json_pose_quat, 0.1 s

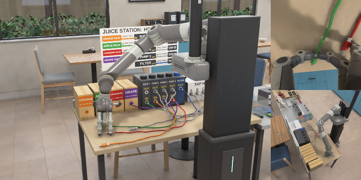R 396 492 813, -4 12 -99, -100 8 5, 6, tips 0 -17 157, 30 108 170, 0 13 160, -30 102 173. Base. Camera -1181 764 1508, 92 -28 -29, -30 -96 -2
{"arm": {"position": [0.396, 0.492, 0.813], "rotation": [0.027, -0.676, 0.734, 0.057], "gripper": 0.006, "thumb": [0.000, -0.017, 0.157], "index": [0.030, 0.108, 0.170], "middle": [0.000, 0.013, 0.160], "ring": [-0.030, 0.102, 0.173]}, "base": [0.000, 0.000, 0.000]}

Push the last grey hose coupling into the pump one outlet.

{"arm": {"position": [0.392, 0.491, 0.840], "rotation": [0.028, -0.679, 0.731, 0.057], "gripper": 0.000, "thumb": [0.000, -0.005, 0.151], "index": [0.030, 0.101, 0.174], "middle": [0.000, -0.007, 0.148], "ring": [-0.030, 0.094, 0.177]}}
